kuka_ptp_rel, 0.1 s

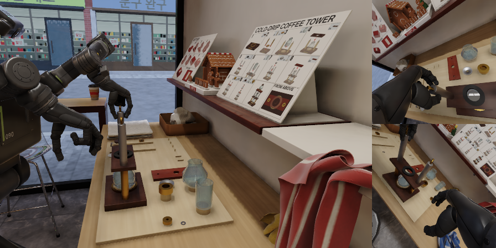R joints 139 68 -111 136 95 -61 35, 361 -181 1033, 0 1 -100, 82 57 0, 63, tips 15 8 125, 24 85 126, 6 86 126, -10 40 66, -22 39 59. L joints 138 32 -106 125 94 -98 125, 391 141 1054, 0 -1 -100, -77 -64 1, 23, tips 15 -26 124, 24 -64 125, 6 -65 125, -10 -40 66, -21 -39 59. Torso joints 236. Base. Camera 642 -770 1281, 0 96 -27, 100 1 2

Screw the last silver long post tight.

R: PTP_REL {A1 0.07, A2 -0.09, A3 0.06, A4 -0.04, A5 0.08, A6 -0.05, A7 0.04}
R: GRIP(62.8)
L: PTP_REL {A1 0.99, A2 -2.18, A3 -1.97, A4 -2.32, A5 3.25, A6 -0.70, A7 4.85}
L: GRIP(19.9)
L: SET_index({index_x 0.0, index_y 1.2, index_z 0.0})
L: SET_middle({middle_x 0.0, middle_y 1.2, middle_z 0.0})
